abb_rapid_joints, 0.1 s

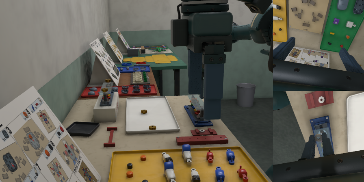R joints 61 79 -67 143 -98 91 -29, 277 -272 119, 0 0 -100, 100 3 0, 18. L joints -25 124 31 97 121 -88 23, 426 376 305, 0 0 -100, 0 100 0, 110. Torso joints 381. Base. Camera 514 790 429, 2 -97 -26, -100 -1 -4
T_ROB_R: MoveAbsJ [60.7,79.1,-66.7,142.8,-97.6,90.8,-29.1], vmax, fine, tool0;
T_ROB_R: g_MoveTo 17.6;
T_ROB_L: MoveAbsJ [-25.0,124.4,31.1,97.4,120.8,-87.6,23.4], vmax, fine, tool0;
T_ROB_L: g_MoveTo 110.0;
Set_torso [380.8];
Set_base [0.0,0.0,0.0];

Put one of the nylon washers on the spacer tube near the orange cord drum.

T_ROB_R: MoveAbsJ [59.4,87.4,-66.1,140.3,-96.1,86.7,-38.8], vmax, fine, tool0;
T_ROB_R: g_MoveTo 0.3;
Set_base [0.0,-0.2,0.0];
